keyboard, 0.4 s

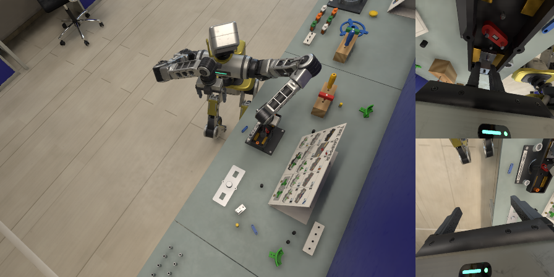R -113 1012 761, 0 100 0, 95 0 -30, 110. L 177 1207 738, 29 85 44, -84 0 54, 20. Base. Camera 1316, -12 88 47, 99 13 0

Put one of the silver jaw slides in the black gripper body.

L> f5 x20
